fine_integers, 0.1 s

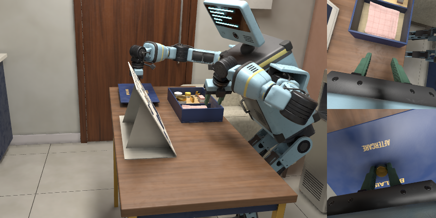R 657 -234 46, 0 0 -100, 0 100 0, 27. L 376 231 129, 0 -50 -87, -100 0 0, 50. Base. Camera 843 1507 589, -18 -92 -35, -98 18 4
65676,-23403,4647,-19,-31399,4,2750,37567,23117,12914,19310,-19248,5132,4987,0,0,0

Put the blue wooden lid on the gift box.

65496,-23379,6472,-14,-31397,4,0,37559,23135,12925,19309,-19249,5136,4988,1,0,0
